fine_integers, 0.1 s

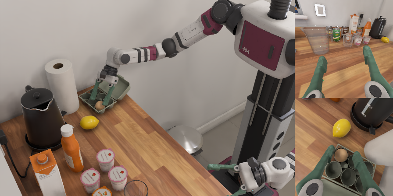R 603 -402 70, 61 23 -75, 39 -92 3, 52. L 523 232 110, 89 -43 -13, -37 -87 33, 100. Camera 1052 594 993, -44 -62 -65, -81 58 0
60328,-40187,6958,-27853,-5819,-10510,5237,52264,23242,10996,20434,-1221,16518,10000

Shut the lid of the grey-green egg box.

57716,-40742,9570,-27952,-5780,-11794,8037,52108,23216,11098,20423,-1228,16535,10000
